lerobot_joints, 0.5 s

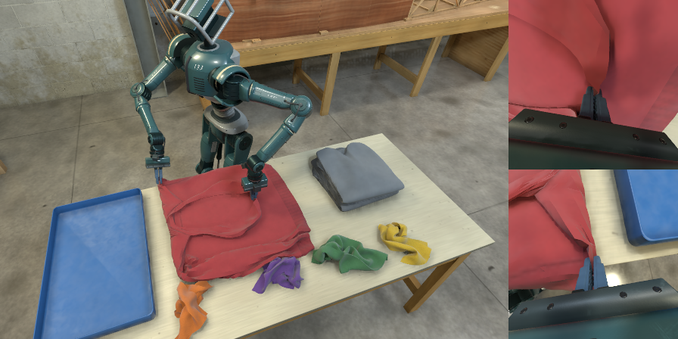R joints 61 6 -101 80 -137 46 14, 449 126 836, 32 43 -85, 94 -26 22, 4. L joints 92 122 -138 119 -118 48 -100, 137 489 839, 5 0 -100, -95 29 -5, 3. Torso joints 487. Base. Camera 698 1240 1938, -43 -57 -70, -80 60 0
{"right_j1.pos": 61.0, "right_j2.pos": 5.7, "right_j3.pos": -100.7, "right_j4.pos": 79.6, "right_j5.pos": -137.5, "right_j6.pos": 45.6, "right_j7.pos": 13.6, "right_grip.pos": 4, "left_j1.pos": 92.0, "left_j2.pos": 122.0, "left_j3.pos": -137.9, "left_j4.pos": 118.5, "left_j5.pos": -117.7, "left_j6.pos": 48.4, "left_j7.pos": -100.2, "left_grip.pos": 2, "t1.pos": 487.3, "forward.pos": 0.0, "left.pos": 0.0, "turn_left.pos": 0.0}

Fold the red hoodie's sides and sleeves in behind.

{"right_j1.pos": 60.8, "right_j2.pos": 5.6, "right_j3.pos": -100.8, "right_j4.pos": 79.4, "right_j5.pos": -137.7, "right_j6.pos": 45.5, "right_j7.pos": 13.6, "right_grip.pos": 0, "left_j1.pos": 91.3, "left_j2.pos": 123.4, "left_j3.pos": -122.8, "left_j4.pos": 126.5, "left_j5.pos": -110.9, "left_j6.pos": 62.7, "left_j7.pos": -99.3, "left_grip.pos": 0, "t1.pos": 489.6, "forward.pos": 0.0, "left.pos": 0.0, "turn_left.pos": 0.0}
